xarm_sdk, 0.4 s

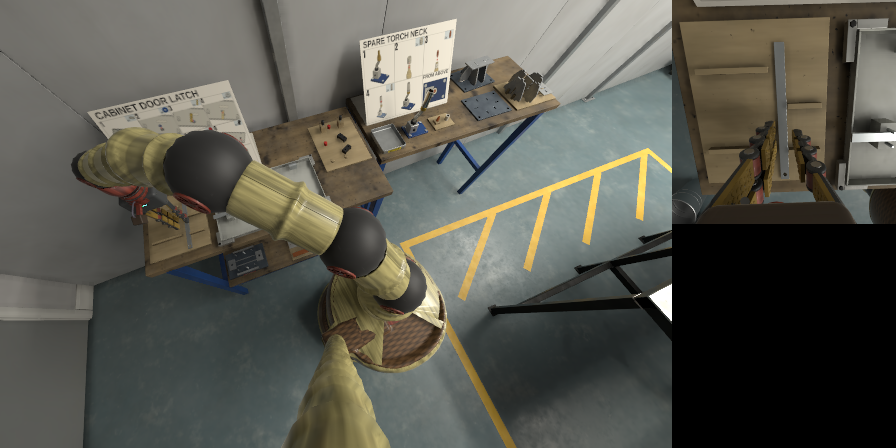R 543 508 60, -1 -1 -100, -8 -100 1, 21. Base. Camera 31 174 754, 35 -18 -92, -44 -90 1
arm.set_servo_cartesian([542.5, 508.3, 59.5, 179.5, 0.3, -4.4])
arm.set_gripper_position(137)
base.move(0.0, 0.0, 0.0)

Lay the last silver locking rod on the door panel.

arm.set_servo_cartesian([542.5, 508.9, 57.2, 179.7, 0.3, -4.3])
base.move(0.0, -0.1, 0.0)
